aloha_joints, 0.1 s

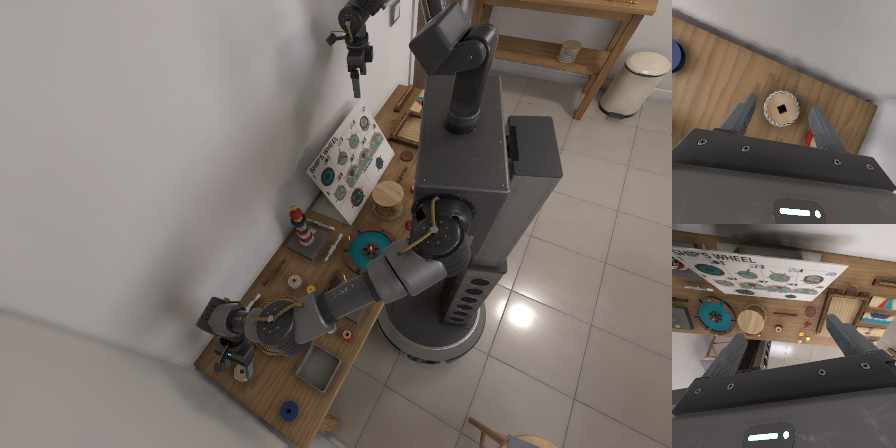R joints 157 52 -125 137 -78 41 167, 339 -348 451, 0 0 -100, 0 -100 0, 110. L joints 71 35 -94 46 -70 -29 2, 614 531 58, 8 46 -89, 98 -17 0, 72. Torso joints 824. Base. Camera 135 594 1118, 22 -50 -84, -97 -20 -14
[1.246, 0.609, -1.632, 0.804, -1.223, -0.505, 0.029, 0.66, 2.747, 0.913, -2.189, 2.393, -1.356, 0.718, 2.909, 1.00, 0.824, 0.000, 0.000, 0.000]

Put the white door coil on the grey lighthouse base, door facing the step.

[1.218, 0.584, -1.642, 0.744, -1.174, -0.490, -0.007, 0.66, 2.746, 0.913, -2.189, 2.392, -1.356, 0.717, 2.908, 1.00, 0.824, 0.000, 0.000, 0.000]
